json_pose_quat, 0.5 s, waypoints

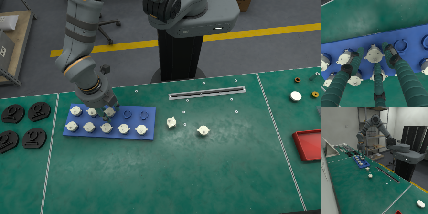R 437 -357 844, 0 0 -100, -38 92 0, 48. Base. Camera 754 -163 1528, -42 0 -91, 10 99 -4
{"arm": {"position": [0.437, -0.357, 0.844], "rotation": [0.001, -0.196, 0.981, -0.002], "gripper": 0.048}, "base": [0.000, 0.000, 0.000]}

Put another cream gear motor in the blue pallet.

{"arm": {"position": [0.444, -0.331, 0.885], "rotation": [0.001, -0.198, 0.980, -0.001]}}
